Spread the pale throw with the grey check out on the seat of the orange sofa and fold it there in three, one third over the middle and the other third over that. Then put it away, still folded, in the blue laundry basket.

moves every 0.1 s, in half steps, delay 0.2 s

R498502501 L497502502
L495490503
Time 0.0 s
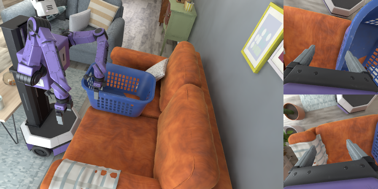C540 R431712421500600500511500599094e384614479 L464728494500600500511500599094e446655575

L492474505496500501500
L486446507493500500500
L480420513488500500500
L477396515487500502500
L473386518487500502500
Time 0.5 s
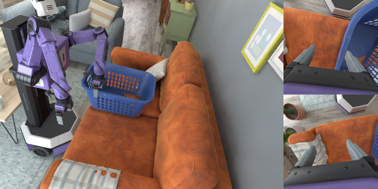C540 R431713421500600501511500599094e384614479 L463722494500600497511503599094e446653577

L470380517487500502500
L470378517487500502500
L469378518485500503500
L472378519485500503500
L472378519485500503500
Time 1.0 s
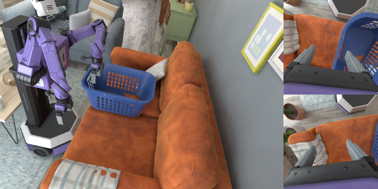C540 R431713421500600501511500599094e384614479 L457695498499599486510514598094e441644588

L472378519485500503500
L470382517485502503500
L472386516487502502500
L475402514489500502500
L480424510491500501500
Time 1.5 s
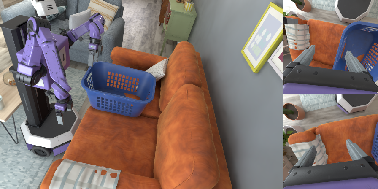C540 R431713421500600500511500599094e384614479 L451668502498597474511526596094e435637596

L486454507494500502500
hold
hold
hold
hold
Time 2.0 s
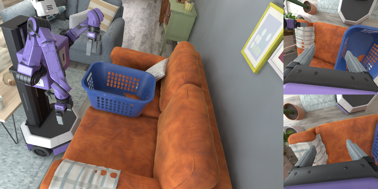C540 R431712421500600500511500599094e384614479 L448655504497595469510531594094e431633598

hold
hold
L496504501
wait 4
R494502499499500503500
R490506495495500508500e527504490
R485512491492502517500e533506485
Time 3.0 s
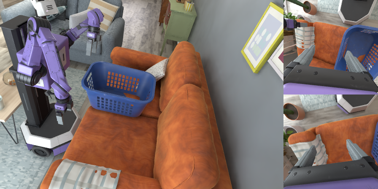C540 R431712421500600500511500599094e384614479 L448655504497595469510531595094e431633598

R480516484486502526500e543508482
R478518474479502533500e551514479
R479518464470502539500e560516478
R482516454462502541500e567520475
R493512445454500540500e572524472
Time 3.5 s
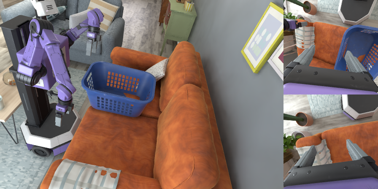C540 R427715417482598491511511599094e388614477 L448655504497595469510531595094e431633598

R507508438446496535500e575530472
R528506434438490529500e577536471
R550504434434484519500e578540470
R574504437432478509500e578544470
R595506445436472497500e576548470
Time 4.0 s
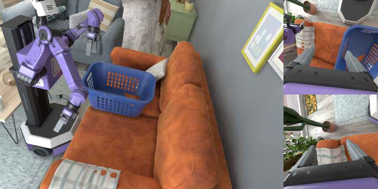C540 R429717404458579455501550587094e399618472 L448655504497595469510531595094e431633598

R613510457441468486500e572550472
R624514474449464476500e566552473
R629518489456462469500e562552474
R626522503465460465500e555550474
R619522513474462464500e550548477
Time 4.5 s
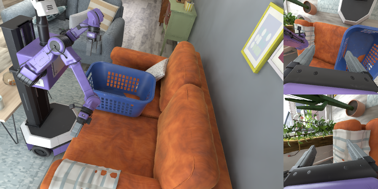C540 R452719394475551418491583555094e412626467 L448655504497595469510531595094e431633598

R604522520483466466500e542544480
R587520524489470472500e536540481
R565516522492476477500e530534483
R544512516496484483500e523528487
R521508510498490489500e518522491
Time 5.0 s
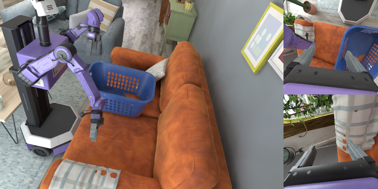C540 R477724397509538408501592538094e420634463 L448655504497595469510531595094e431633598

R508502505
hold
hold
hold
hold
hold
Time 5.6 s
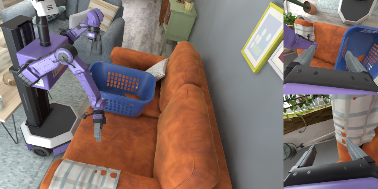C540 R481725399516536408504593537094e422636462 L448655504497595469510531595094e431633598

R496502501
hold
hold
R496500501
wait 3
R498504501 L496504501
R498514501e512528492 L496514501e505516492
R497530499e512544492 L497530499e505532492
R497546499e512560492 L497548499e506548491
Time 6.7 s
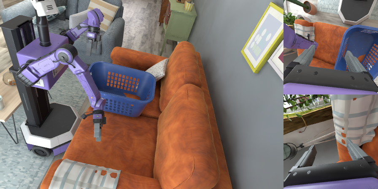C540 R481725399516536408504593537094e422636462 L448655504497595469510531595094e431633598

R497558499e516570495 L497560499e510558493
R498564501e518574495 L497566499e511562495
R497560502e516570495 L498560501e508560495
R498552501e511566495 L498554501e507558493
R498550501e510564493 L497552502e507558493
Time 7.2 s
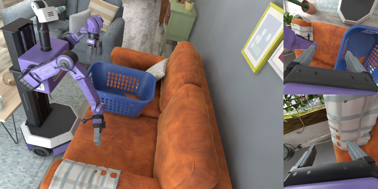C540 R481737399516536408504593537094e423645462 L448666504497595469510531595094e431642598

R497550499e510564493 L496552501e507556493
R497552499e510564493 L497552499e507556493
R497552499e511564495 L497552499e507556493
R498550501e510564493 L497550499e507556493
R498546501e507560493 L497548502e506554491
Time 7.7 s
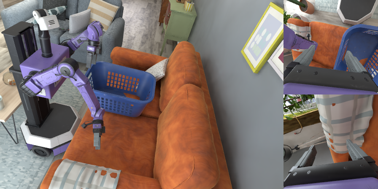C540 R481748399516536408504593537094e423657462 L448678504497595469510531595094e431654598

R498538501e505556492 L498540501e502550489
R497524499e505540492 L497526499e502536489
hold
hold
R497502502 L497502502
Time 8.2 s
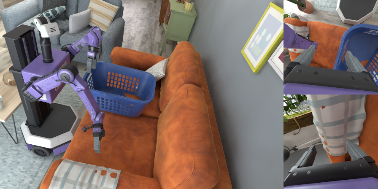C540 R481756399516536408504593537094e422667462 L448686504497595469510531594094e431664598

hold
hold
R498502497500500500471
R496512486
R495526470
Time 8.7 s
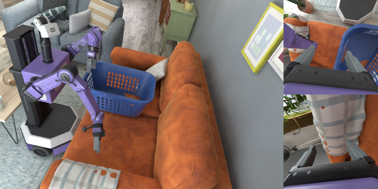C540 R481756399516536408504593537089e422667462 L448686504497595469510531595094e430664598

R493544452
R493552438
R491550434e531550456
R489540440
R492528451
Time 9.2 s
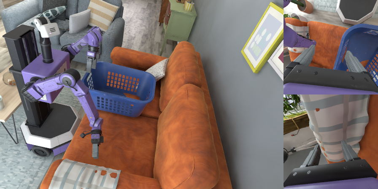C540 R480764390516536408504593537065e425672459 L448686504497595469510531595094e430664598

R494520461
R495510477
hold
R497502499
hold
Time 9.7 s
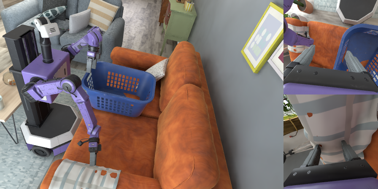C540 R479769380516536408504593537065e428677453 L448686504497595469510531595094e430664598

hold
R498504497
R497504492
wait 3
R498504494500500500492
hold
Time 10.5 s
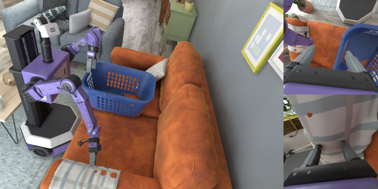C540 R479769380516536408504593537065e428677453 L448686504497595469510531594094e430664598

R497506492500500500492
hold
R496506491500500500492
hold
R495508489500500500492
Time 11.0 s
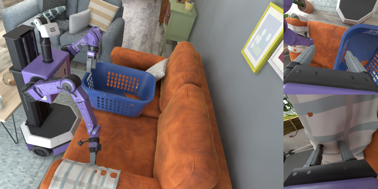C540 R479769381516536408504593537053e428677453 L448686505497595469510531594094e430664598

hold
R497508488500500500492
hold
hold
hold
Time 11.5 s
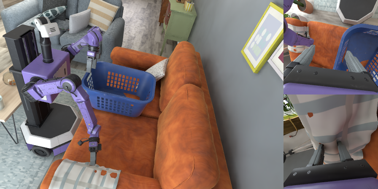C540 R479769381516536408504593537043e428677453 L448686505497595469510531594094e430664598

R497510495505504497492
R498510508510508493500
R499514527520516487492
R498520549528520484492e496498483
R501520564531522482492e493494483
R505516570534520483492e491492479
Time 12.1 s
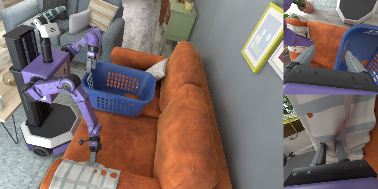C540 R478769383513540409509591541032e428676453 L448686504497595469511531594094e431664598

R504524569535514484492e494494476
R503522546527506490492e497502478
R499514520514502496493
R498504504504500499495
R497500499500500500497
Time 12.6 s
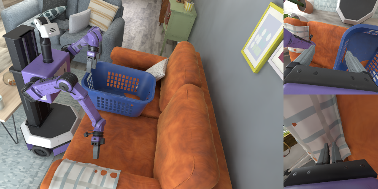C540 R480774396508559420525577559012e425672450 L448686504497595469510531595094e430664598

L497502502
R497502499
R498502501500500500540
R498500501500500500540
R498500501500500500540
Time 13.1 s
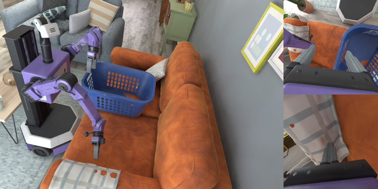C540 R480774397508561421526575560000e424672449 L448686504497595469510531595094e430664598

R497500499500500500525
hold
hold
hold
R497498499497498499500
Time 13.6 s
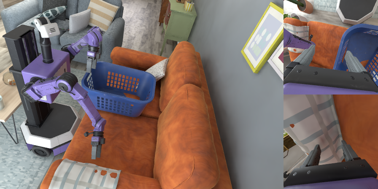C540 R480774397508561421525575560065e424672449 L448686504497595469510531595094e430664598

R497494495494496502500
R498488487487492506500
R497482478480488510500
R496478472474486512500
R495474467471484514500
R495474467471484514500
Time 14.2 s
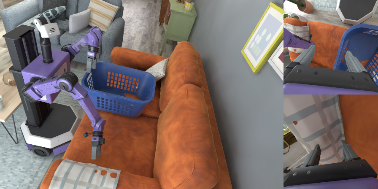C540 R480772395509556417521580556065e425672451 L448686504497595469510531595094e430664598

R497478466473484513500e517526508
R496488464478488510500
R495498460484492505500
R494506461
R493512464
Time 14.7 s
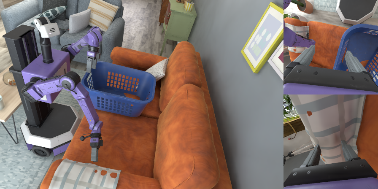C540 R479767387515539409506591540065e427674455 L448686504497595469510531595094e430664598

R495510474
hold
hold
hold
R497502499
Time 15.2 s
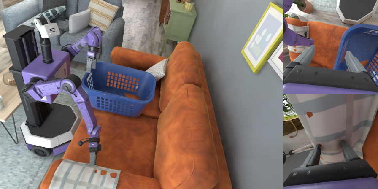C540 R479769380516536408504593537065e428677453 L448686504497595469510531595094e430664598

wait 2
R497502499500500500492
hold
R497502499500500500492
hold
R498504497500498500492
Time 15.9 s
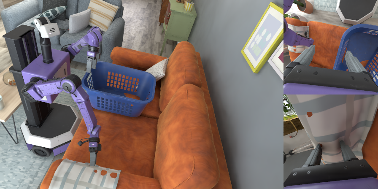C540 R479769381516536408504593537057e428677453 L448686504497595469510531594094e430664598

hold
R497504495500500500492
hold
R497504492500500500492
hold
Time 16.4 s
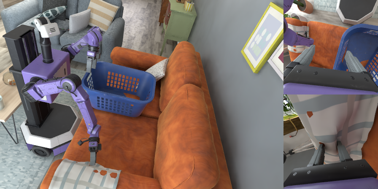C540 R479769381516536408504593537039e428677454 L448686505497595469510531594094e430664598

R496506491498500501492
hold
R498508489500500500492
hold
R497510488502500499492
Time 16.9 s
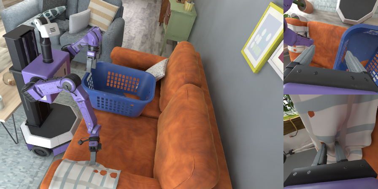C540 R479768382516536408504593537027e428677454 L448686505497595469510531594094e430664598

hold
R497512488503500501492
hold
R497512488503500501496
hold
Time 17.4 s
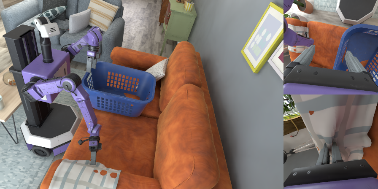C540 R479767382516535408504593536011e428677454 L448686505497595469510531594094e430664598

hold
R496512486
R496512486502500499496
hold
hold
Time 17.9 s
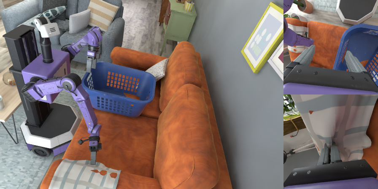C540 R479768382516536408504593537008e428677454 L448686505497595469510531594094e430664598

hold
R497514495506502498497
R497516507513508494500
R499520527520514487497e500504478
R499522546527520482497
R503516560530522480500
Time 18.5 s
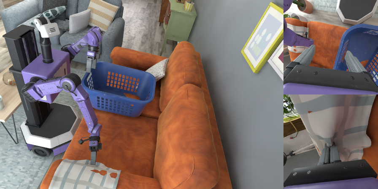C540 R478768383514538409507592540006e428676454 L448686504497595469510531594094e430664598

R504518569534520483500
R504530569539512486500 L498502501
R506542568543504489500
R504548562542496491500e492502451
R504548557542492494500
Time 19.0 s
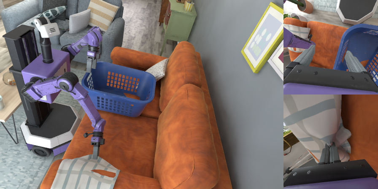C540 R479774396508559419524577559005e425673451 L448686504497595469510531595094e430664598

R501540545536492496500
R500530533527494497500
R499516520
hold
hold
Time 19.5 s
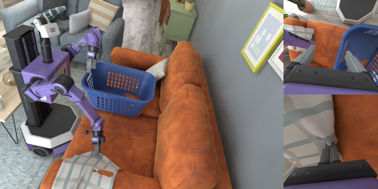C540 R481782407514577438524558578005e422671442 L448686504497595469510531595094e430664598

R498502501
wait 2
R498506508504498499500
R499512517509498499500
R499520524511496498500
R500524529513496498500
